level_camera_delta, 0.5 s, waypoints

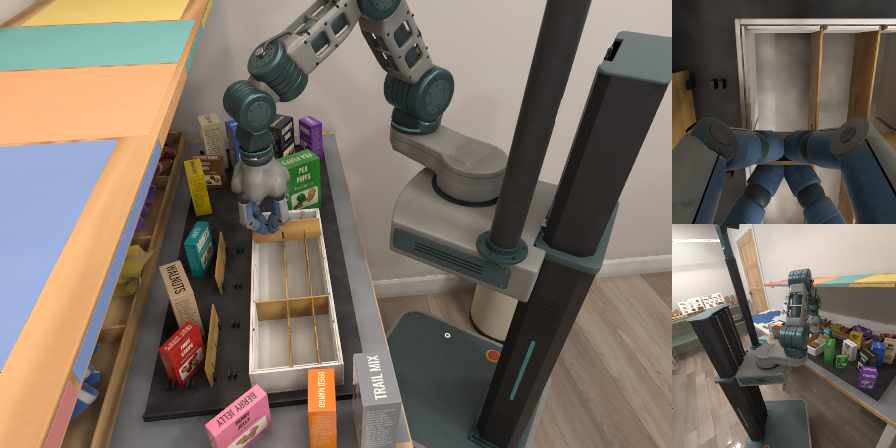R -144 596 759, 1 100 5, 79 2 -62, 4, tips 0 -12 156, 12 0 156, 0 11 156, -11 0 156. Base. Camera 704, -1 62 79, 100 1 0

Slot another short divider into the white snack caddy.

R501508500500500501496t500511494i482499489m500482489r518499489 B500500500
